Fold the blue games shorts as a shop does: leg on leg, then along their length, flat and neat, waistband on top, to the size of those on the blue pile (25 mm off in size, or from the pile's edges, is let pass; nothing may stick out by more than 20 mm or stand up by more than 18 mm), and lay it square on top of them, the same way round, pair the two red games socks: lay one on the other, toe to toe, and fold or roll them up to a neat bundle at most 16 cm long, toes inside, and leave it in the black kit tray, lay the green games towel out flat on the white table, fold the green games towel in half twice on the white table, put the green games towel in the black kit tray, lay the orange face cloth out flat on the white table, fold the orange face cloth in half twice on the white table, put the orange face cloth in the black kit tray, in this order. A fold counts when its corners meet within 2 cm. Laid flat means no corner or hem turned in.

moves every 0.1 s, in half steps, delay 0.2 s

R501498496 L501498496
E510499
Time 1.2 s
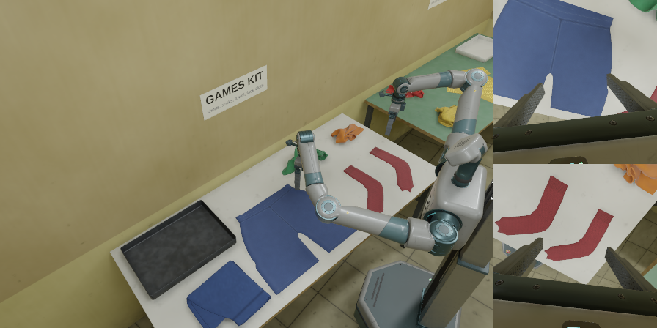C544 R680825644500600500548500588128e765754638 L550833561500600500548500588128e566799484

E534495
E568491
E599487
E620484
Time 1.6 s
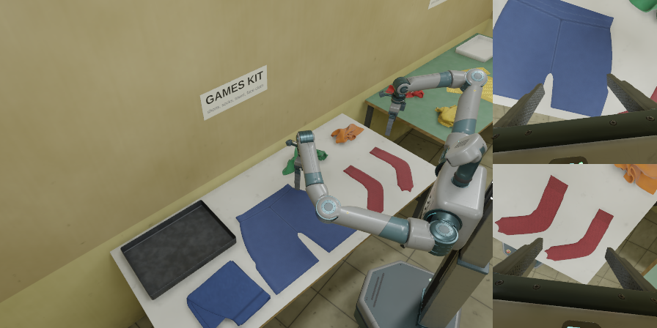C544 R680825644500600500548500588128e765754638 L550833561500600500548500588128e566799484

E625483
E612485
L501498497 E585488
hold
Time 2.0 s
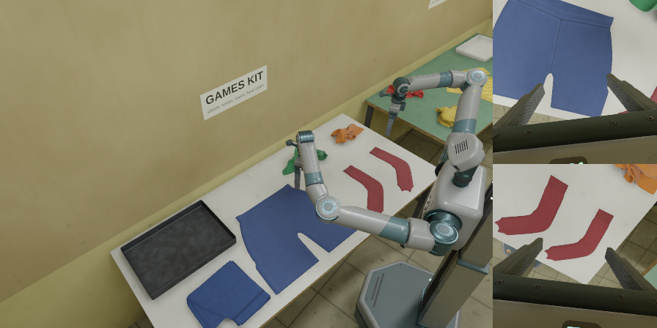C544 R680825644500600500548500588128e765754638 L550833561500600500548500588128e566799484

hold
hold
hold
hold
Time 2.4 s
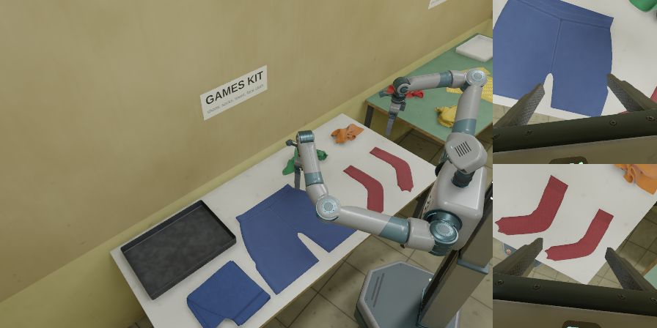C544 R680825644500600500548500588128e765754638 L550833561500600500548500588128e566799484

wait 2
B501502500
B507509500
B516521500
B525532500
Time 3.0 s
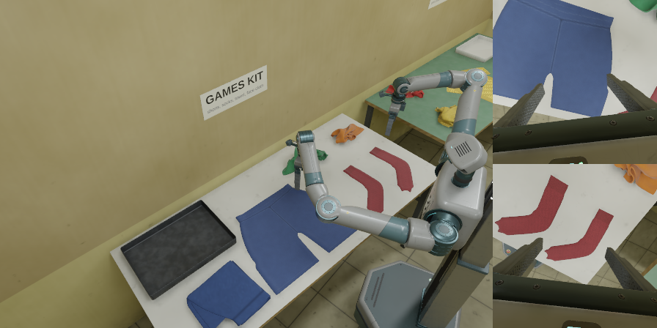C544 R680825644500600500548500588128e765754638 L550833561500600499548501588128e566799484

B531540500
B533542500
B530539500
R510498502 B524531500
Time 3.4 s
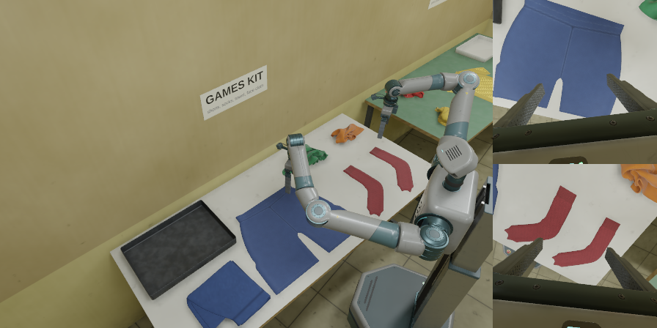C544 R665825638500600500548500588128e749753632 L535833555500600499548501588128e551799478

B516520500
B506508500
hold
hold
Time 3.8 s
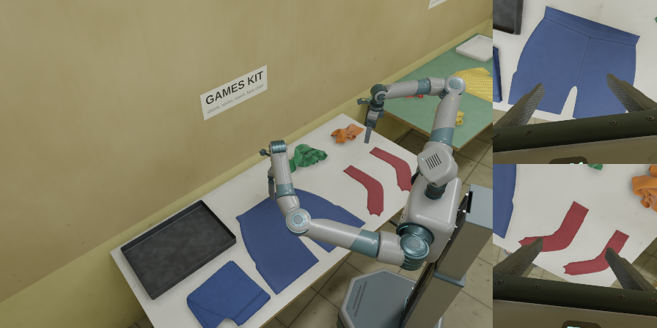C544 R648825630500600500548500588128e734754624 L517833547500600500548500588128e534799471

hold
hold
hold
hold
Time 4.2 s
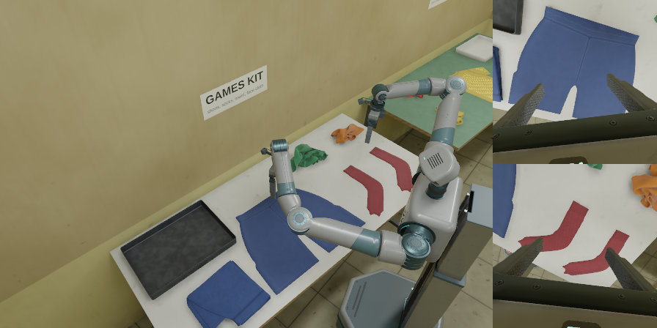C544 R650825631500600500548500588128e734753625 L519833548500600499548501588128e535799471

hold
hold
hold
hold
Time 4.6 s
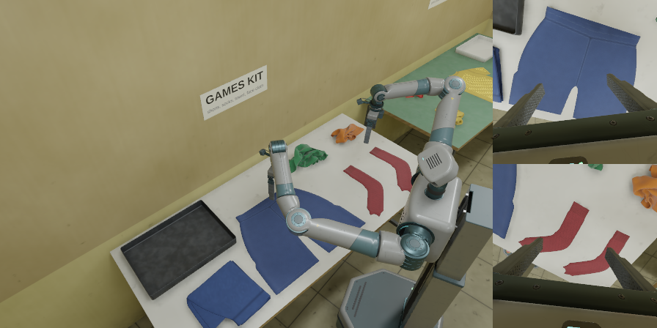C544 R649825631500600500548500588128e734754624 L518833547500600500548500588128e535799471

hold
L510502496500502500460
L524506496500502500460e498496492
L548516496500504500460e496492484
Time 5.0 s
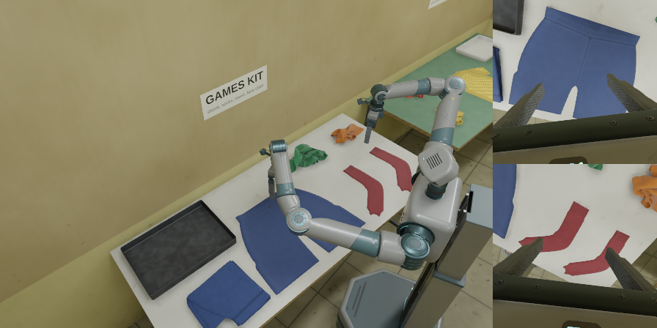C544 R649825631500600500548500588128e734753624 L518833548500600500548500588128e535799471

L568526493500508500476e492484474
L590536493500510500500e492476466
L604540493502512500500e494460472
L614546491502512498500e498456478
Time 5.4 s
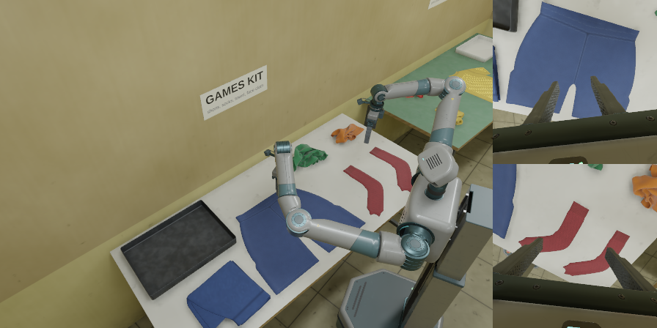C544 R649825631500600500548500588128e734754624 L525836547499600499550501586063e534798468

L618546489500512498500e500476490
L620548489500512496500e500500500
L620548491500514496500
L618548491500514498500
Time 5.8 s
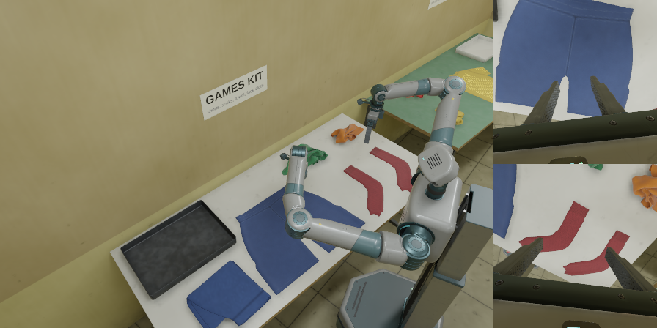C544 R649825631500600500548500588128e734754624 L545844546499600500557501582063e533791464

L618548491500514498500
L618548493500514498500
L618546493500512498500
L618546491500512498500
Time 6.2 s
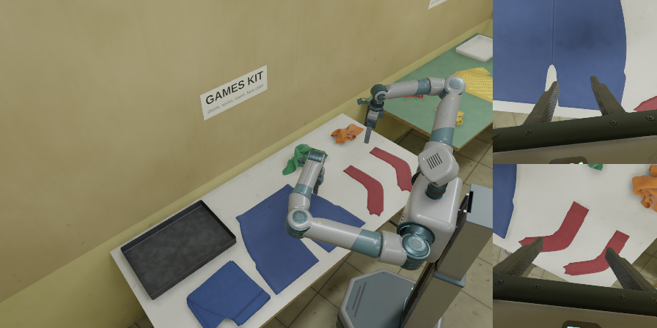C544 R649825631500600500548500588128e734753624 L565853545499600500563501577063e534796468

L616546491500512498500
L616546491500514498500
L616548491500514498500
L616546493502514498500e531526566
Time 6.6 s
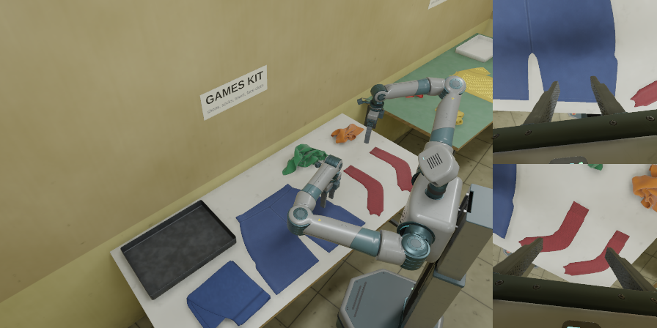C544 R649825631500600500548500588128e734753625 L585861544499600500569501573063e537801476

L618546493502514498500
L618546491500512498500
L616546491500512500500
L608542491500512500500
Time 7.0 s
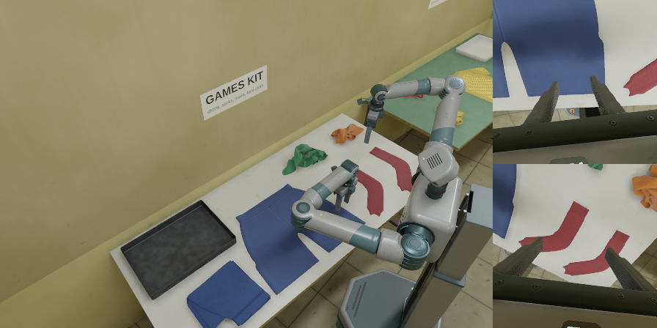C544 R649825631500600500548500588128e734753624 L604869543500600500574500567063e543805488

L594538493500512500500
L572528493500508498500
L548518496
L528510496502502498500
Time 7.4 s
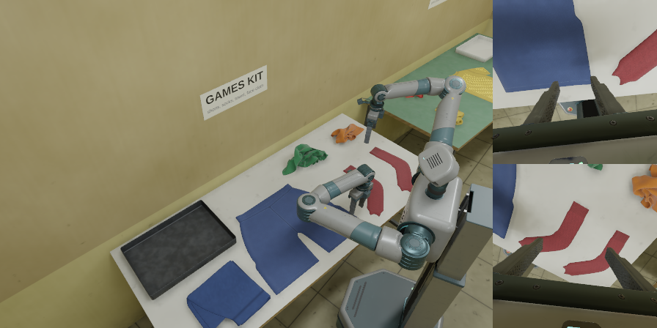C544 R649825631500600500548500588128e734753624 L622877542499600500579501562063e550810499

L512504496
hold
hold
hold
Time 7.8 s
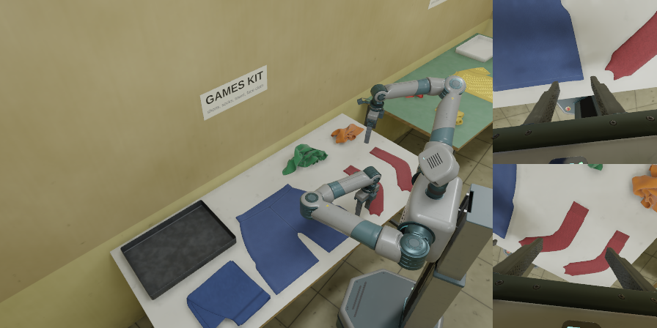C544 R649825631500600500548500588128e734753624 L626879542500600500579500561063e552811501

hold
hold
L502496496
hold
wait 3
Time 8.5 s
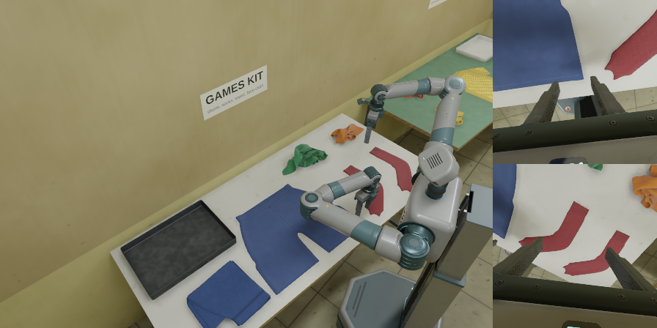C544 R649825631500600500548500588128e734753624 L626878542500600500580499561063e552811501

R502498498
R502500500500502502500
R502502506498504504500
R502506510496508504500
R504508516494510506500
R504512520494514508500
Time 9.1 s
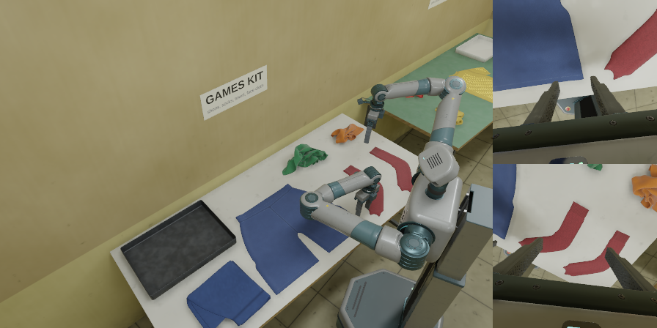C544 R649825631499600499549501587128e734754625 L626878542500600500580499561063e552811501

R504516524492516510500
R502522528490518510500
R500528532488520512500
R498534532486522512500e520572520
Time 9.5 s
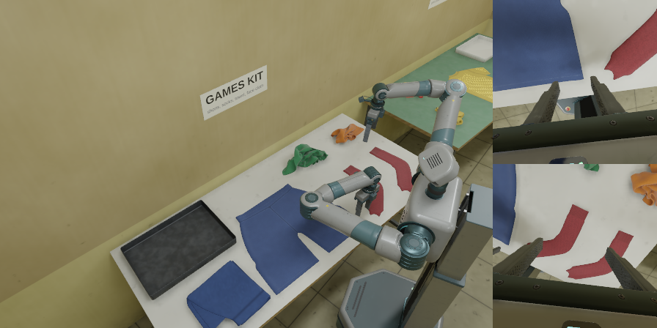C544 R650828635495600496555507583128e738760626 L626878542500600500580499561063e552811501

R496540534484524512500e514584524
R492546534482524512500e512590524
R486554532482524512500e506596524
R480562530480524512500e500600524
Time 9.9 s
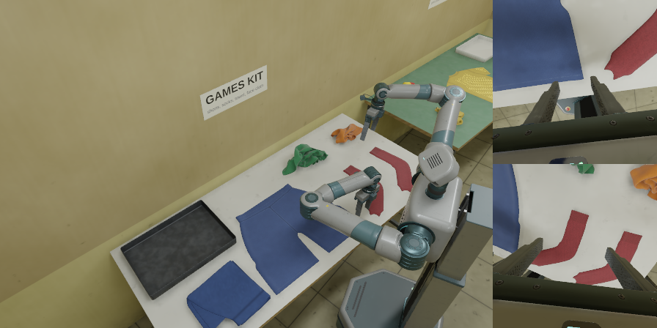C544 R649833641486598488564518575128e741772629 L626878542500600501580499561063e552811501

R470568526478524512500e490612526
R460574520476522510500e480614526
R450580514476520510500
R440584507476518508500e454620526
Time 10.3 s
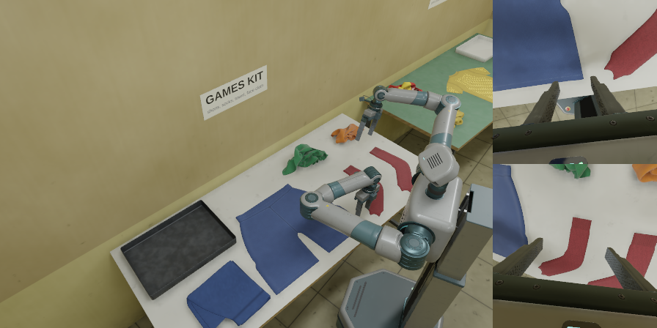C544 R645845647475594478573533560128e741793634 L627878542500600501580499561063e552811501

R428586499476516506500e436620527
R414586489476514504500e422614525
R400584479476510502500e406608523
R388580469478508500500e396598519
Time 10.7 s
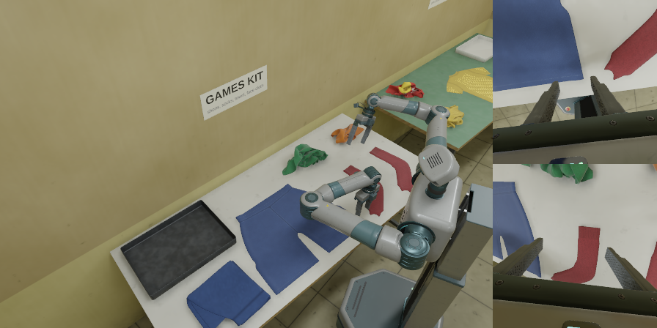C544 R637858649469590468576543548128e735807638 L626878542500600501580500561063e552811501

R378574459480504498500e384588515
R372566451482502496500e372576511
R366558443486500494500e362562507
R361550435490496494500e356546503
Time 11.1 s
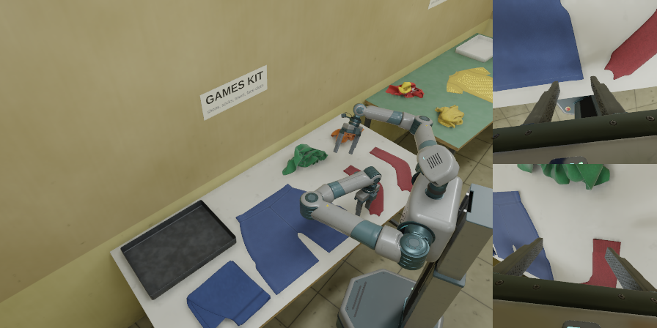C544 R616873644467583456578550536128e713828642 L626878542500600500580500561063e552811501

R359540429494494492500e352532497
R361530425496494490500e348520491
R363520421500492490500e346506485
R369512421506492490500e348496479
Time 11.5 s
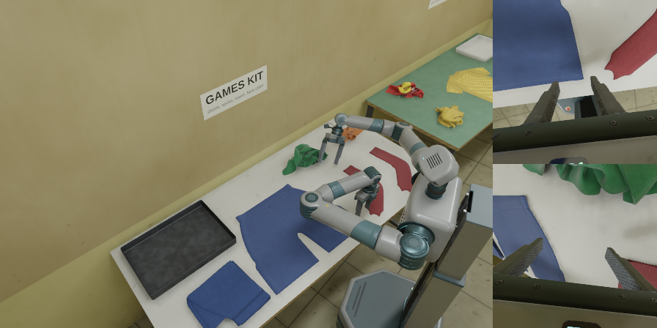C544 R595882635471582450580549535128e695833642 L626878542500600500580500561063e552811501

R375504423510490490500e352478475
R383500427514490488500e356472467
R391496435518490488500e360460463
R400492443522490488500e370450459
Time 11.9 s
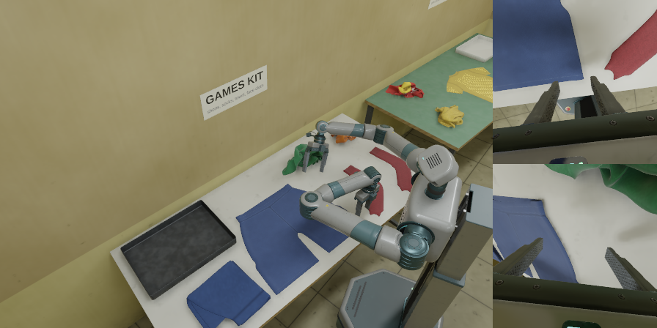C544 R572885623480584449581544539128e669833639 L626878542500600500580500561063e552811501

R408486451526492490500e378442457
R416480459528492492500e386442453
R424476465530494492500e400440451
R432472473530494494500e404442449
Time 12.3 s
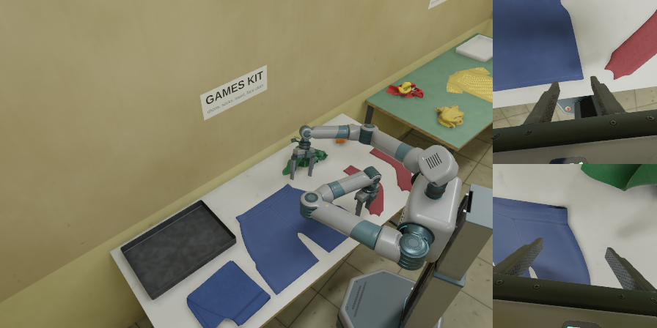C544 R554885613489590458581533548128e647825633 L626878542500600500580500561063e552811501

R440470483532496494500e414442449
R450470492532496494500e424438451
R460474502530496496500e438446457
R468476512528498496500e450454460
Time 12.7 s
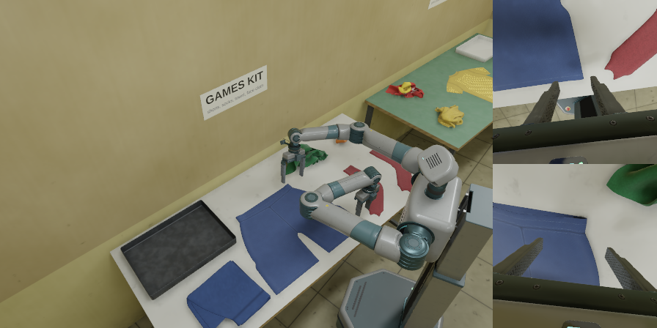C544 R542881608495596473581520556128e631815626 L626878542500600500580500561063e552811501

R476478516526498496500e458460464
R480480516522498498500e462468468
R484480514518498498500e472470472
R488482510514500498500
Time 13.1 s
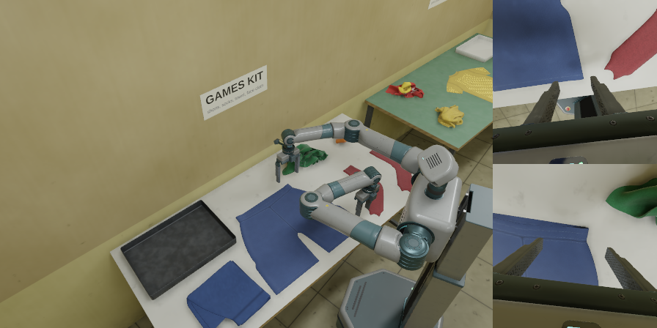C544 R536877610499599489580507559128e622806619 L626878542500600500580500561063e552811501

R494486508512500500500
hold
hold
hold
